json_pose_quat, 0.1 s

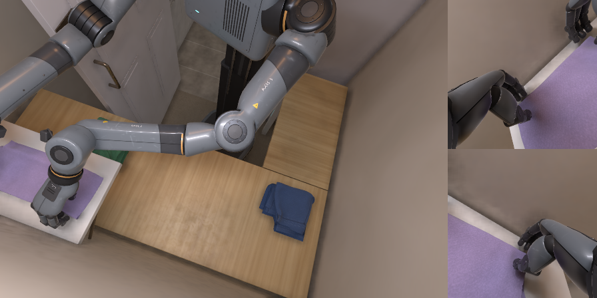R 818 -235 1214, 13 3 -99, 97 18 14, 30, tips 17 24 123, 26 70 125, 6 70 124, -15 70 121. L 742 -27 1213, 14 -2 -99, -98 -11 -14, 30, tips 17 -24 123, 26 -70 124, 6 -70 125, -15 -70 121. Base. Camera 574 307 1887, -31 -14 -94, -61 79 8
{"right": {"position": [0.818, -0.235, 1.214], "rotation": [0.040, 0.637, 0.768, 0.056], "gripper": 0.030, "thumb": [0.017, 0.024, 0.123], "index": [0.026, 0.070, 0.125], "middle": [0.006, 0.070, 0.124], "ring": [-0.015, 0.070, 0.121]}, "left": {"position": [0.742, -0.027, 1.213], "rotation": [0.041, -0.742, 0.667, -0.057], "gripper": 0.030, "thumb": [0.017, -0.024, 0.123], "index": [0.026, -0.070, 0.124], "middle": [0.006, -0.070, 0.125], "ring": [-0.015, -0.070, 0.121]}, "base": [0.000, 0.000, 0.000]}

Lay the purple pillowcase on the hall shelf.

{"right": {"position": [0.817, -0.236, 1.230], "rotation": [0.051, 0.636, 0.767, 0.065], "gripper": 0.032, "thumb": [0.017, 0.023, 0.123], "middle": [0.006, 0.072, 0.124], "ring": [-0.014, 0.071, 0.121]}, "left": {"position": [0.742, -0.026, 1.229], "rotation": [0.048, -0.741, 0.666, -0.063], "gripper": 0.031, "thumb": [0.017, -0.023, 0.123], "middle": [0.006, -0.071, 0.125]}}
